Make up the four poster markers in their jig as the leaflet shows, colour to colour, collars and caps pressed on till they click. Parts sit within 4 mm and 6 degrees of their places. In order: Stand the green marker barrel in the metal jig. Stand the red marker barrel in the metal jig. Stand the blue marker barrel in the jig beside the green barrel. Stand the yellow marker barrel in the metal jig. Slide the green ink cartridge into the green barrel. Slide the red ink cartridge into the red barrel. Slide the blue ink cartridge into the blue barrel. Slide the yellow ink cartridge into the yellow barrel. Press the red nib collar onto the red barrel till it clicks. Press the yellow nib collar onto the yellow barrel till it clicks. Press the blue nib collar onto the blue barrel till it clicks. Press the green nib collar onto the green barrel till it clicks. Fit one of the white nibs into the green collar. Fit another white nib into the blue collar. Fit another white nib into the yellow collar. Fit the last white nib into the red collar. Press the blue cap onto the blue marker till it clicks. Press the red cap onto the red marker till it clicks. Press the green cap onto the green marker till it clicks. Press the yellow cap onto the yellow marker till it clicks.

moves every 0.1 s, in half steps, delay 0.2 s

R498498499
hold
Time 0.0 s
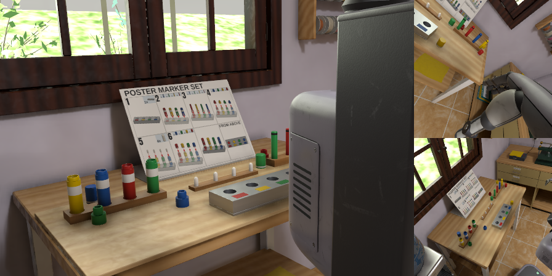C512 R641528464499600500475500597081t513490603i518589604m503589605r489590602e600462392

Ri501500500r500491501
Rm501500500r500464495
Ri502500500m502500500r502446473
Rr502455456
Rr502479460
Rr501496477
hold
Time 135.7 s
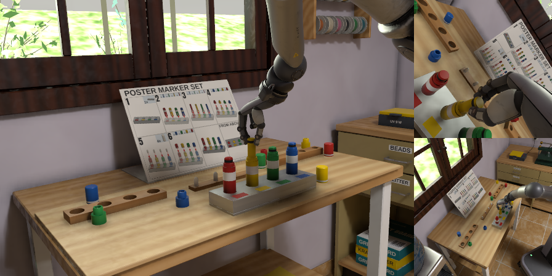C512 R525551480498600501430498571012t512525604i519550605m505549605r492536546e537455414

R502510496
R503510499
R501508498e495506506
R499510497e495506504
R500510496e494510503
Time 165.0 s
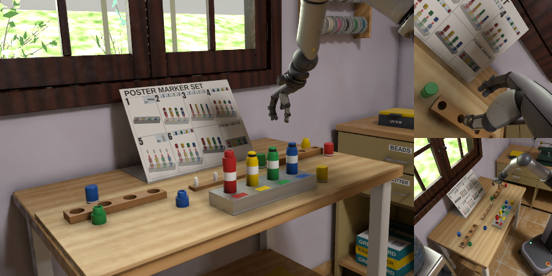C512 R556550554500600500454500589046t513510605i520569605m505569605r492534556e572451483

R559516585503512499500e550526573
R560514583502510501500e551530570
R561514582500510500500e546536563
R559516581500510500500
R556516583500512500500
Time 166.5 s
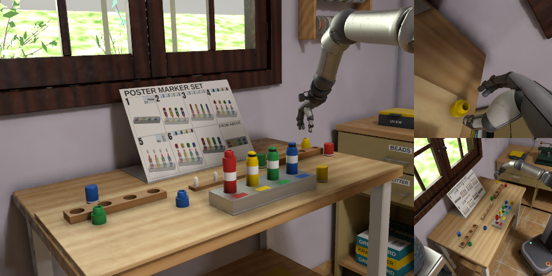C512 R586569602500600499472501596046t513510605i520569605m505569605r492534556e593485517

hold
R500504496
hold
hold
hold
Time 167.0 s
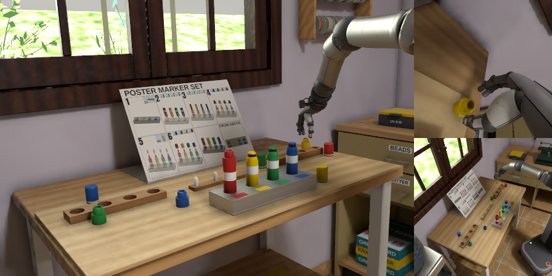C512 R587574603500600500472500596046t513510605i520569605m505569605r492534556e595490518

hold
hold
R498498495
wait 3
R500508496t500501500
R500520496i500499500m500499500
R500532496
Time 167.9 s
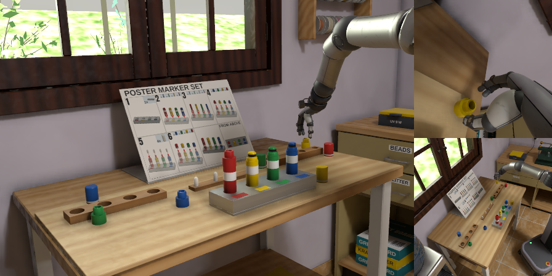C512 R586574602500600500472500596046t513510605i520569605m505569605r492534556e595489518

R500536496
R502532496
R501524498
hold
hold
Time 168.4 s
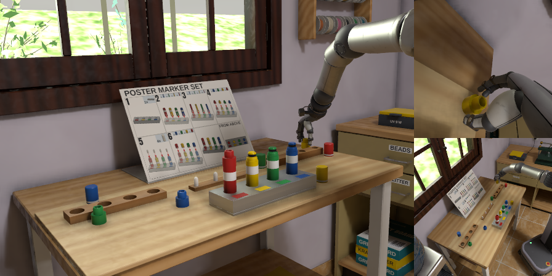C512 R586580602500600500472500596044t513511605i520568605m505568605r492534556e597494519

R499500497
hold
hold
hold
Rt500505500i500495500m500495500
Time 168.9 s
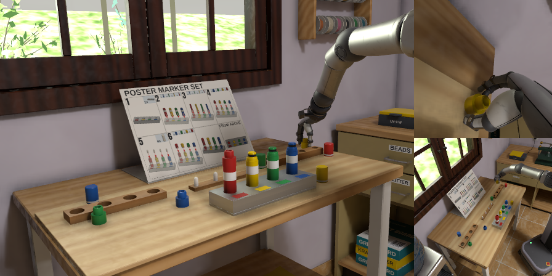C512 R586582602500600500472500596044t513511605i520568605m505568605r492534556e597497519

hold
Rt500505500i500495500m500495500
Rt500504500i500495500m500495500
Rt500504500i500495500m500495500
Rt500504500i500495500m500495500
Rt500504500i500495500m500495500
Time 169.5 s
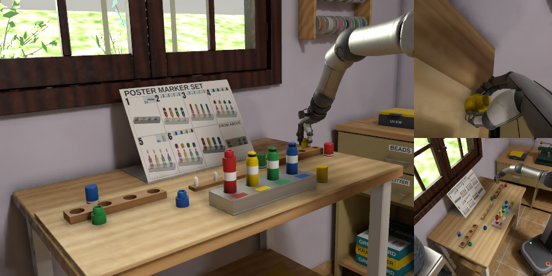C512 R586582602500600500472500596032t513517605i520561605m505561605r492534556e598497519

Rt499500500i500494500m500499500
Rt500506499i500497499m500498499
Rt501518495i499493498m500493497r500500498
Rt503528490i498489496m499488495
Rt503529490i498487496m499487495r500500497
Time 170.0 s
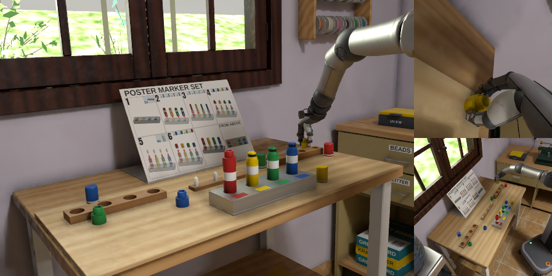C512 R586582602500600500472500596027t512518605i520557606m505558605r492534556e597497519

Ri498485495m499486495
Rr500500498
R502496496t503527490r500500498
R502488496r500500498
R501480498
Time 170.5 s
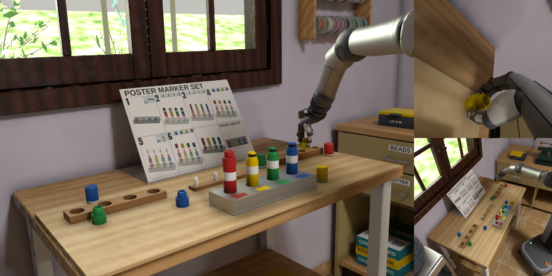C512 R586582602500600500472500596024t512520604i520557605m504556605r492534552e597497519

R499468497r500500498
R500458496
R500444496e481460492
R501434494500498500500r500501498
R505422487500494500500
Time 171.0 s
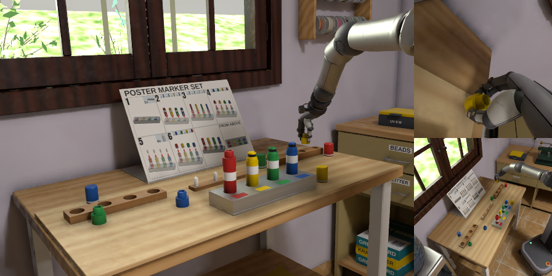C512 R586577602500600500472500596024t513521604i520557605m504557605r492534550e597493519

R510416476500490500500
R520416461500486500500
R531422446500484500500r500501499e501406476
R538432436500484500500e506408471
R541442431500484500500e507418470
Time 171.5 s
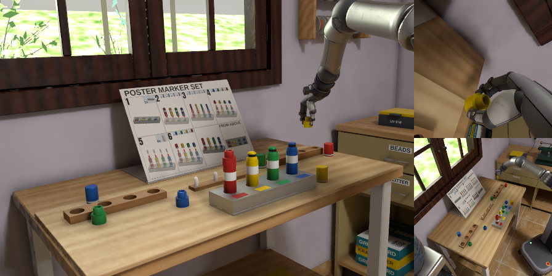C512 R588561598500600500465500594023t513521604i520557605m504556605r492535548e594478516

R543452430500484500500
R544458433500486500500
R543464439500488500500
R540468444500488500500
R535474451498488499500
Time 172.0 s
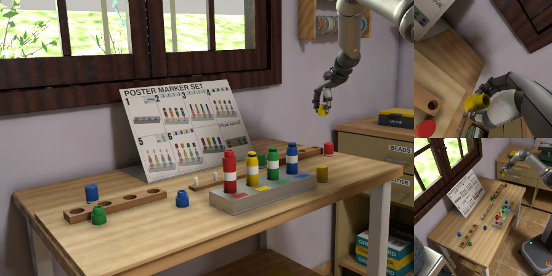C512 R598549584499600501455499589023t513521604i520557605m504556605r492536547e596460509

R529476454498490499500
R523480460498492499500e497482485
R519484467500494500500e489490487
R515488476e484498492
R512492481500496500500e484502496
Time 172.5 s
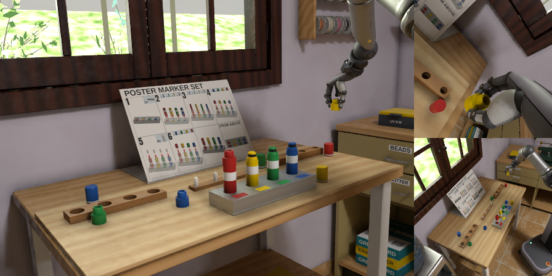C512 R605544575499600500448499586023t513521604i520557605m504556605r492536547e597452505

R506494488
hold
hold
hold
hold
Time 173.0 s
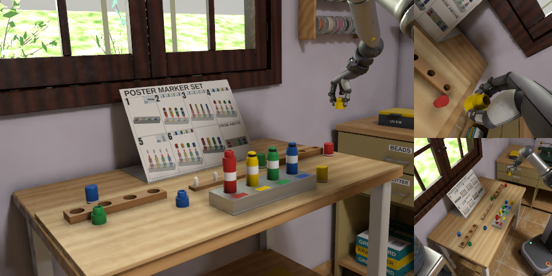C512 R607543572499600500446499584023t513521604i520557605m504556605r492536547e595452503

B504503500
B510509500
B517515500
B524521500
B530527500
B535532501
